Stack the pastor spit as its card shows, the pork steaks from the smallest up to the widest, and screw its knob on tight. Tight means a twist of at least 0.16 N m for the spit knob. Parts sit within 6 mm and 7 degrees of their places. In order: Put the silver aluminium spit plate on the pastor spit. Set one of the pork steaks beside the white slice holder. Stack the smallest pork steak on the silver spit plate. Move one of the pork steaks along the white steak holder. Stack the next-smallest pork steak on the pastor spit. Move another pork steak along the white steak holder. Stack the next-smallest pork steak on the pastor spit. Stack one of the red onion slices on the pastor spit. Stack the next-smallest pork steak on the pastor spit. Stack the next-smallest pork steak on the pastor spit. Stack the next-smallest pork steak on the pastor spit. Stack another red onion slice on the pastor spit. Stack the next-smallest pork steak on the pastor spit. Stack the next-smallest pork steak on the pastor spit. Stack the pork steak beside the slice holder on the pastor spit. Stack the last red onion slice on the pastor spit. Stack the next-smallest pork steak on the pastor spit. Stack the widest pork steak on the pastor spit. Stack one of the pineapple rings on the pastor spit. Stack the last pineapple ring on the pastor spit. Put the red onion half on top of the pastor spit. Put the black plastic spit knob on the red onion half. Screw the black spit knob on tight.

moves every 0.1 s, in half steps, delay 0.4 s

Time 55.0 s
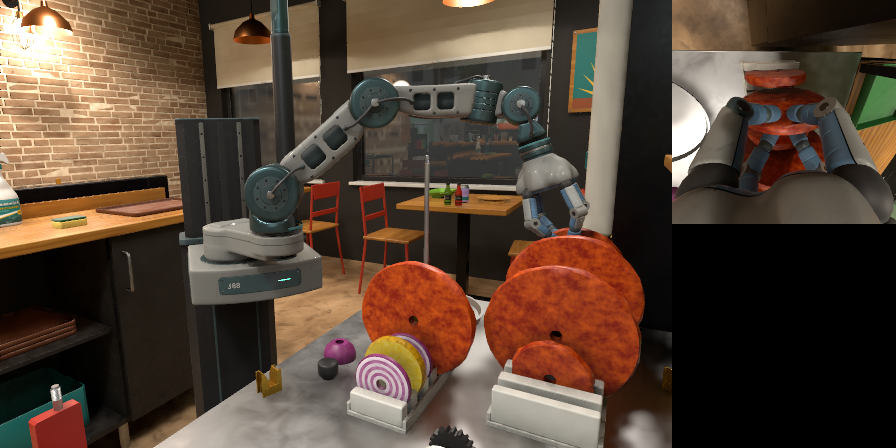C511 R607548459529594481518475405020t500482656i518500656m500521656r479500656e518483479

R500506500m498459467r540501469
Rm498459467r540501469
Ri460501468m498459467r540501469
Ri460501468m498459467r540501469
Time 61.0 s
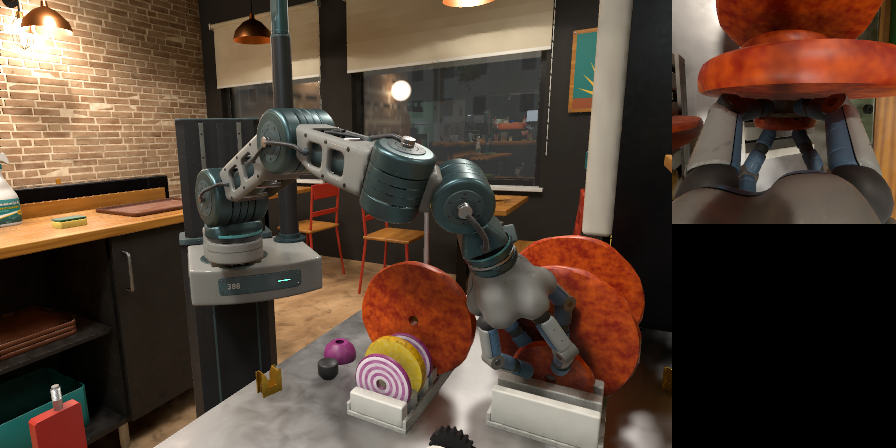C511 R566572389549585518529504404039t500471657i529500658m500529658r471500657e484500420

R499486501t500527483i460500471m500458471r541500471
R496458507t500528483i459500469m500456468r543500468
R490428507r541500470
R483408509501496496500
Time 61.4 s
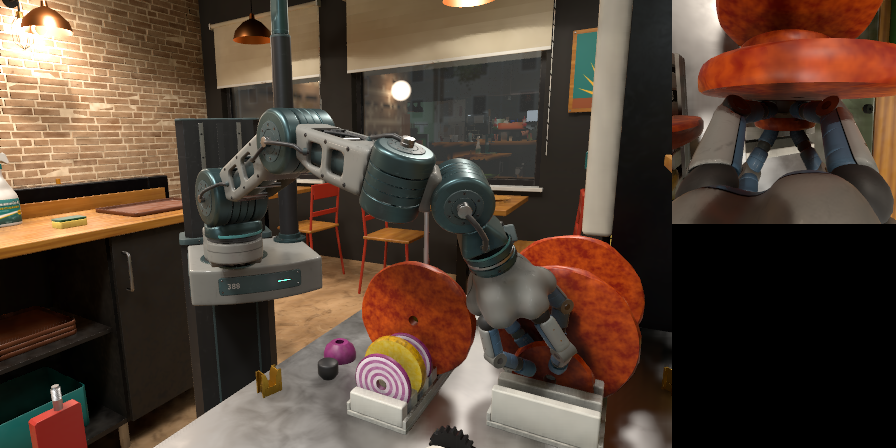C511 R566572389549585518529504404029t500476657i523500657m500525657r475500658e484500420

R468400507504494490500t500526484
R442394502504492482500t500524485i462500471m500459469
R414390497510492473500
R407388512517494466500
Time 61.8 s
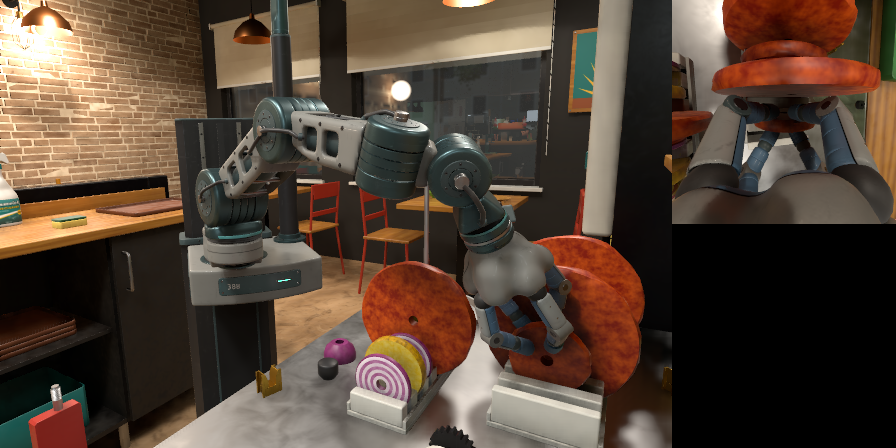C511 R564563389548586517528503404025t500479655i520500656m500522656r478500656e483496421

R415396538525498460500
R424402563531500454500t500523487i463500473r540500470e394448519
R434414576534500457500e406454528
R450432577534502463500e420470528
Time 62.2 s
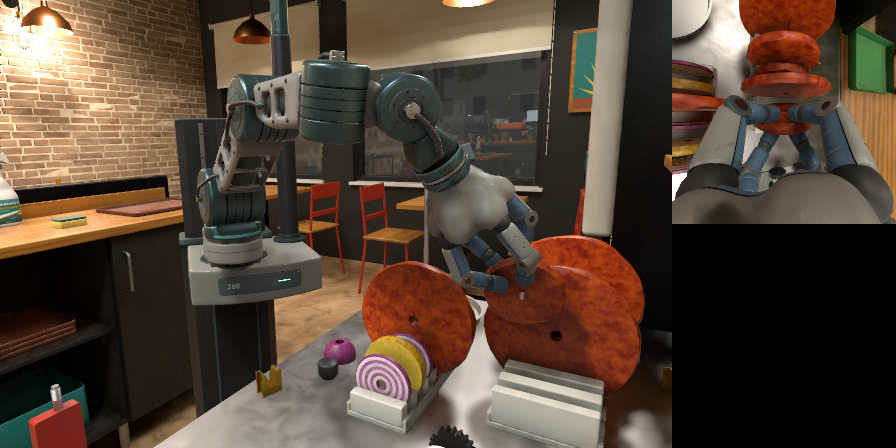C511 R552540389559577522533502406021t500481654i519500655m500521656r479500656e473488420

R465446578534502466500e425488525
R473452582534502469500e428498528
R473454585534502471500e434504533
R480460589535504473500e444508540
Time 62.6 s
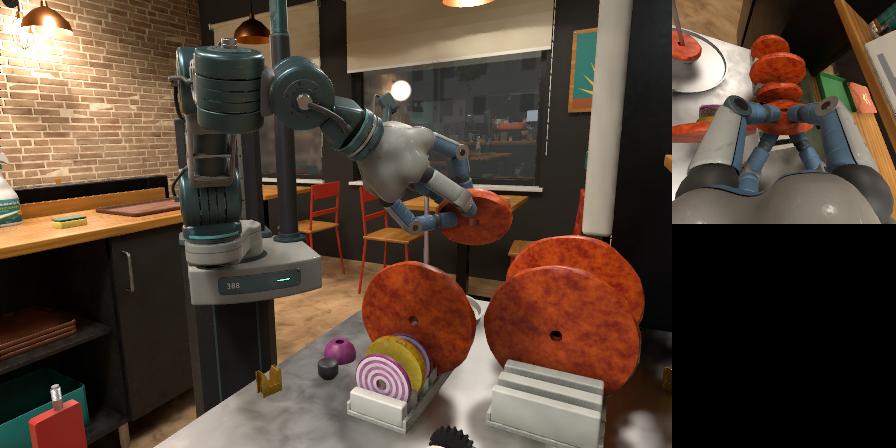C511 R538521402579551535534512407021t500481654i519500655m500521656r479500656e453477424

R483464592534504474500e454508547
R485466595535504476500e461512554
R490468608537506477500t500522487i464501473m499459468r540501469e468506567
R493468625541506478500
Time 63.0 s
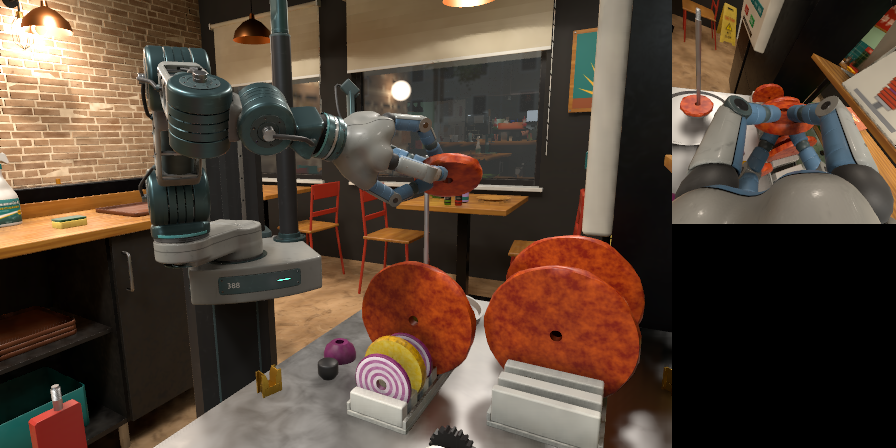C511 R533510419587525542535526410021t500481654i519500655m500521656r479500656e438475431

R497470637542508483500e485484589
R503476640544510490500i464501474m499459468r540501469e490478596
R508486637538510504500
R517500626530508521500
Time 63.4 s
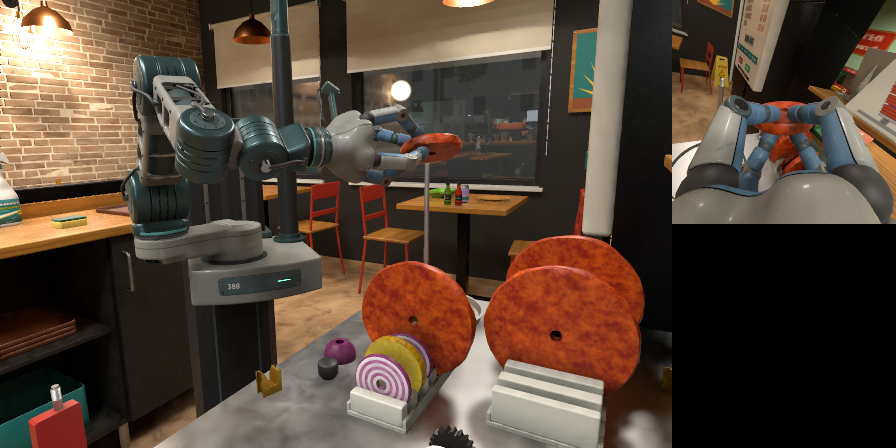C511 R531503440591499541537542417021t500481654i519500655m500521656r479500656e429477443

R522512589519506524500i464501474m499460468r540501469
R526520548509502517500t500521488i464501474m499459468r540501469
R521520515502500510500i464501474m499459468r540501469
R511512503i464501474m499460468r540501469
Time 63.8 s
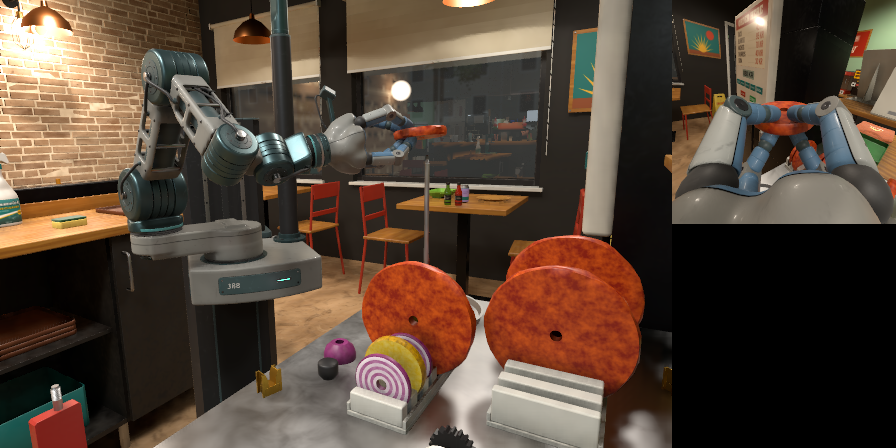C511 R532499469594487531532564430021t500481654i519500655m500521656r479500656e426471462

Ri464501474m499459468r540501469
Ri464502474m498459468r540501469
R501500499i464502474m498459468r540501468
Ri464502474m498459468r540502468
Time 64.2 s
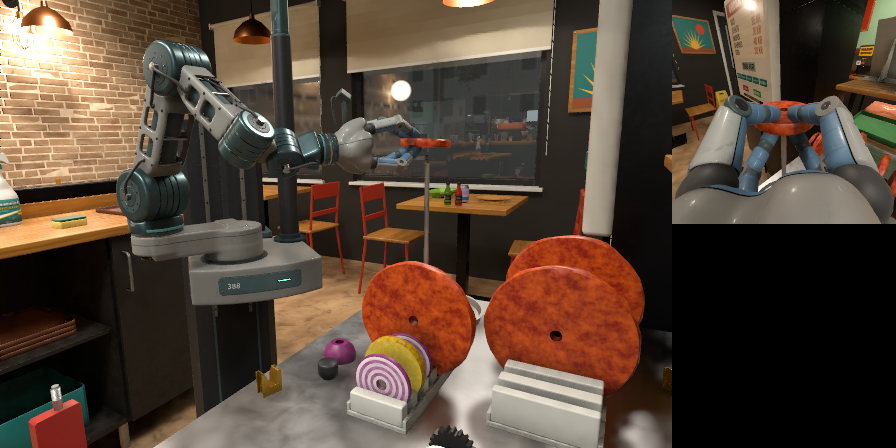C511 R536503478596496529523571433021t500481654i519500655m500521656r479500656e425466472

Ri464502474m498459468r540502469
R500508500i464502474m498459468r540502469
R503524503499500501500i464502475m498459468r540502469
R503534503i464502475m498459468r540502469
R501538501i464502475m498459468r540502469
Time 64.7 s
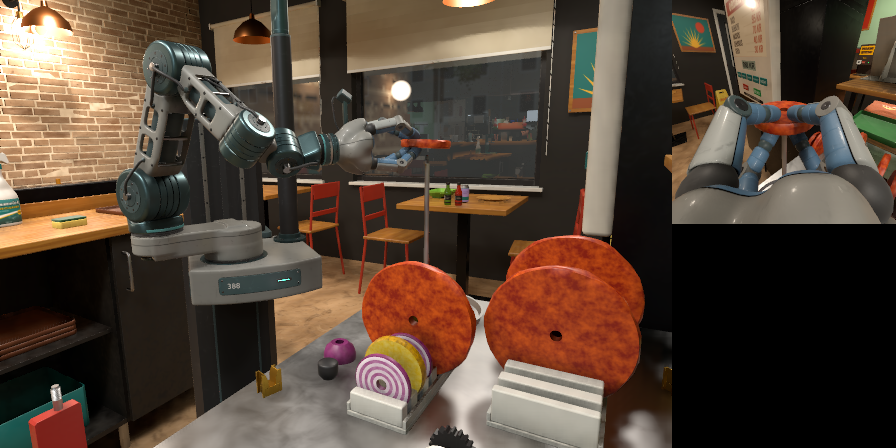C511 R536503478596496529523571433021t500481654i519500655m500521656r479500655e425466472

R500536500i464502475m498459468r540502469
R500538500i464502475m498459468r540502469
R500556500500500503500t500521489i464502475m498459468r540502469
R500584500i464502475m498459468r540502469
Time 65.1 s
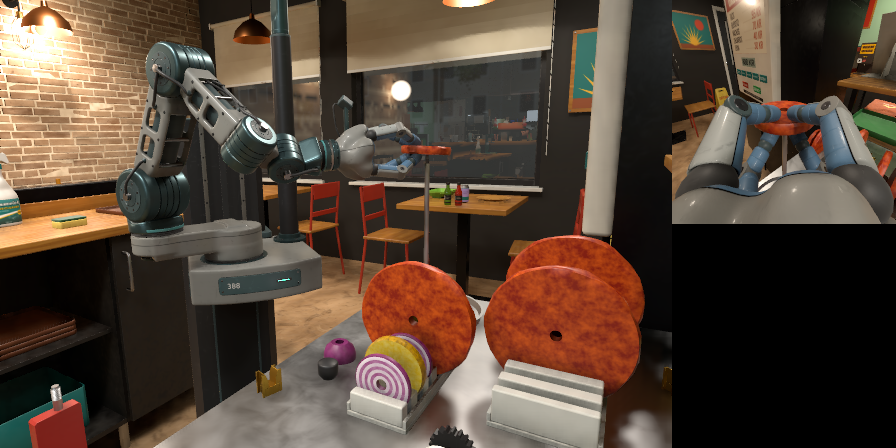C511 R537507479596497529523570433021t500481654i519500655m500521656r479500655e427467470

R500606500499498504500i464502475m498459467r540502468e555566461
R501620499497500506500i464502475m498459467r540502468e556580463
R499626501499500507500i464502475m498459467r540502468e555590461
R500630500500500506500i464502475m498459467r540502468e552596464
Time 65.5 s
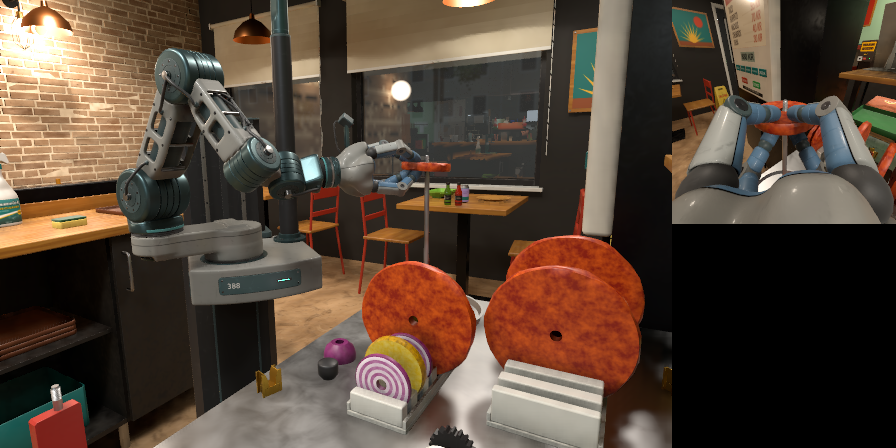C511 R537516479596498529522570432021t500481654i519500655m500521656r479500655e433471466

R501622499500500506500i464502475m498459467r540502468
R499606501499500504500i465502475m498459467r540502468
R499586501499500504500i465502475m498459467r540502468
R500562500i465502475m498459467r540502468
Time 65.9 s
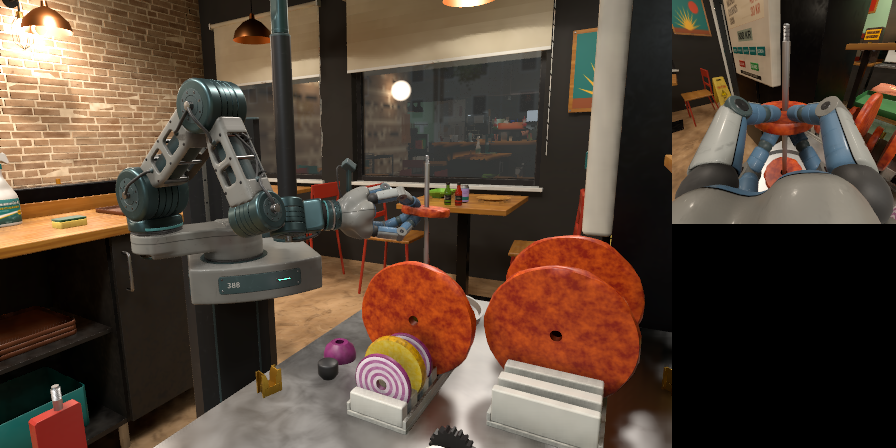C511 R537540479596502529519570432021t500481654i519500655m500521656r479500655e445487458

R500534500i465502475m498459467r540502468
Ri465502475m498459467r540502468
R500502500t499520489i465502475m498459467r540502468
Ri465502475m498459467r540502468
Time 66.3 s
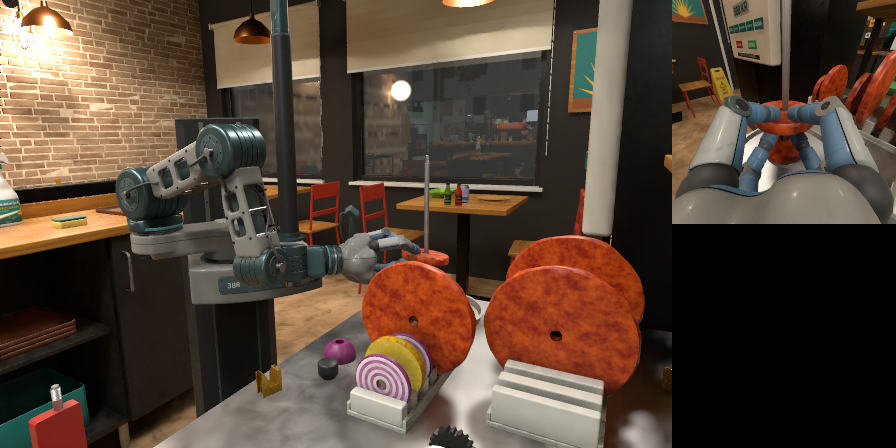C511 R537563479595505529517571431021t500481654i519500655m500520656r480500655e452506453

Ri465502475m498459467r540502468
Rt500515493i474502484m498469479r530502480
Rt500504498i492501496m499490495r510501495
Rt500499500i501500500m500501500r499500500
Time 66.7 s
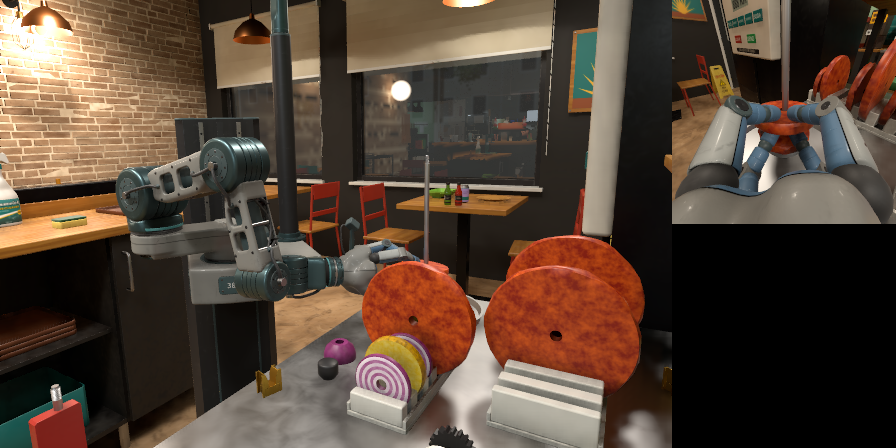C511 R537568479595506529517571431021t500481654i519500655m500520656r480500655e453510452

Rt500497500i503500500m500503500r497500500
Rt500496500i503500500m500503500r497500500
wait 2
Rm500501500r499500500
R496500499i500500499
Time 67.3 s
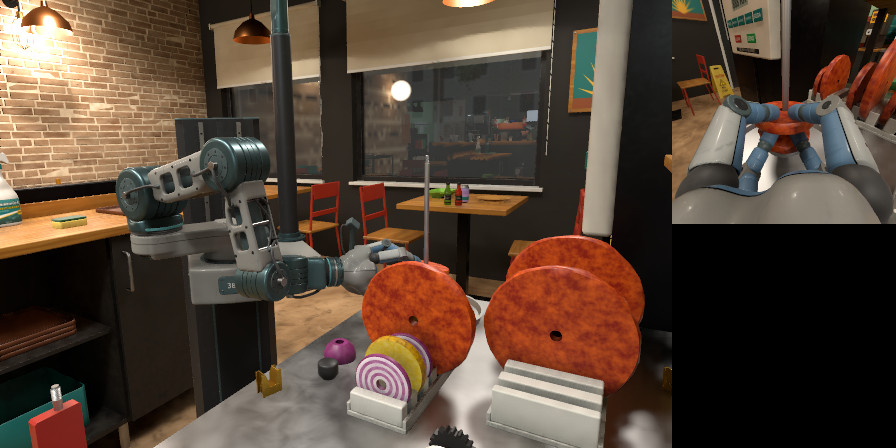C511 R537568479595506529517571431025t500479655i521500655m500523656r477500656e453510452

R483504495
R469508492e470510499
R462512488t500501500e455514506
R462512488m500500499r500500499
R457506481500496503500e450502496
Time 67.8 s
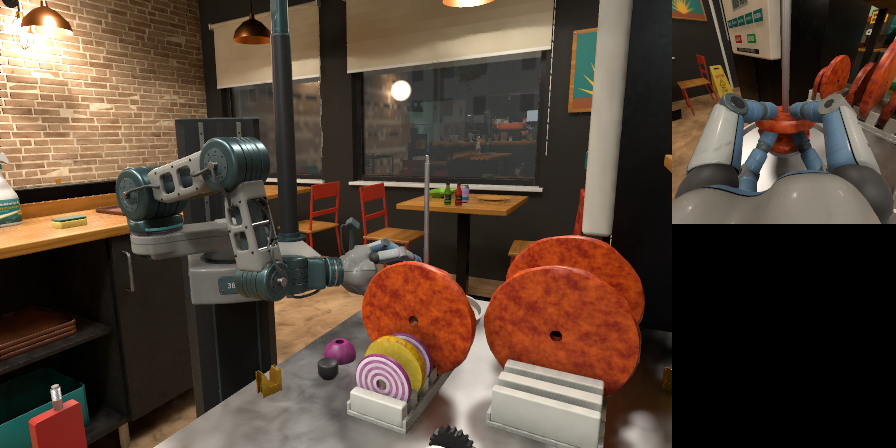C511 R537568479595506529517571431031t500476655i524500655m500525656r475500656e453510452

R463496466497492506500t500499500i502500501m500501500r499500500e449480489
R499478441486484517500t500496501i504500501m500502501r498500501e467432479
R544462415472478531500t500495502i505500502m500503502r497500502e491396480
R571448402458482540500t500496502r497500502e500378506
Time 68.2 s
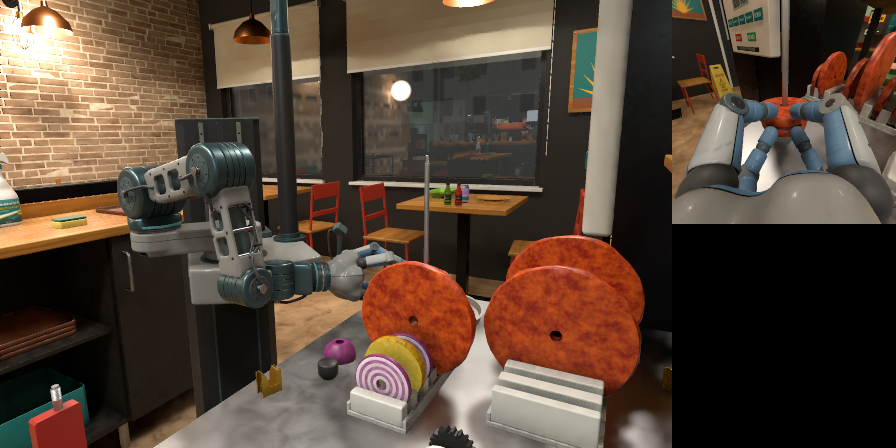C511 R530570477596506529517571431030t500476655i524500655m500526656r474500656e446512452

R573434406449490540500t500497501m500502501
R570426414444498540500t500498501i502500501
R568424419442502542500m500501500r499500500
R567424426442504542500m500501500
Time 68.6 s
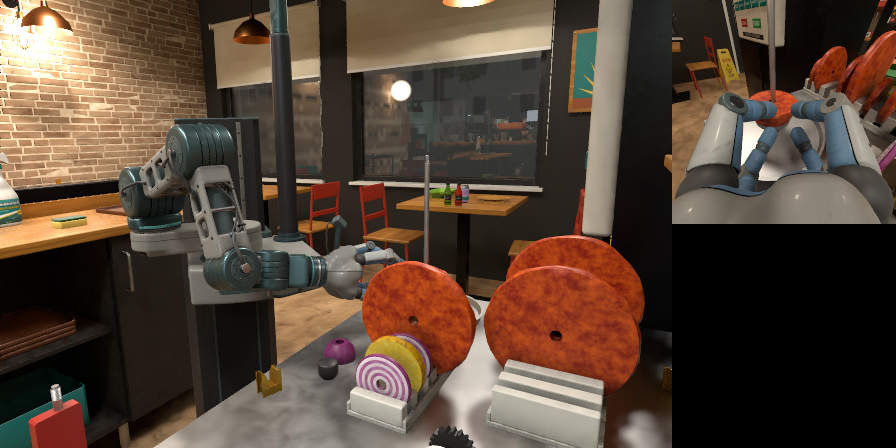C511 R529567465591520537516565426035t500473656i527500656m500527656r473500656e439501448

R567426431444504543500
R570430434445502544500e564484512
R573434437447500546500e592506503
R576444440451498547500
